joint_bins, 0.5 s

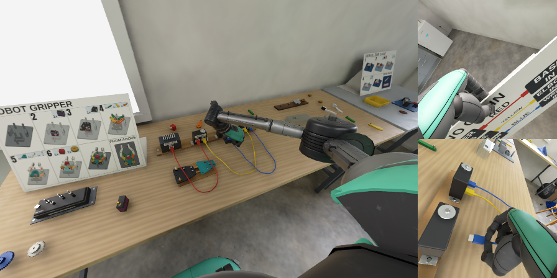R joints 67 43 -78 81 44 -106 143, 523 -334 33, 11 -3 -99, -26 -97 0, 0, tips 15 39 106, 20 51 108, 7 44 67, -10 42 59, -22 41 54. L joints 97 140 -56 113 86 -100 32, 105 623 380, -7 -14 -99, -45 -88 15, 0, tips 14 -38 124, 17 -51 125, 4 -51 124, -13 -48 122, -27 -53 109. Torso joints 294. Base. Camera 111 -32 534, 66 -29 -69, -38 -93 3

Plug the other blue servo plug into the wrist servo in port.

130 116 129 105 126 133 120 1 128 127 129 127 128 129 128 129 127 128 128 127 128 128 127 128 128 128 128 128 128 128 0 128 128 128 128 128 128 128 128 128 128 128 128 128 128 128 128 128 128 128
